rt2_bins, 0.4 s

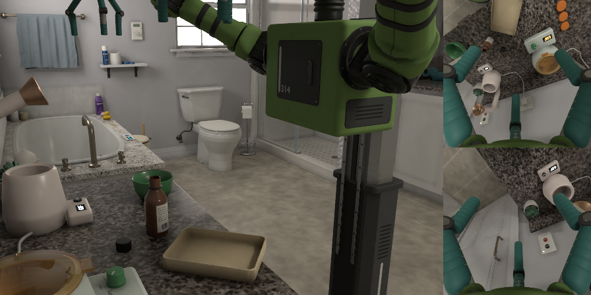R 503 -241 385, 0 0 -100, 0 100 0, 102. L 435 198 399, 1 0 -100, 1 100 0, 102. Camera 671 736 377, -42 -87 -26, -90 44 -1

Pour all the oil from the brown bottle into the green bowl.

0 128 128 128 128 128 128 0 136 121 106 130 115 115 8
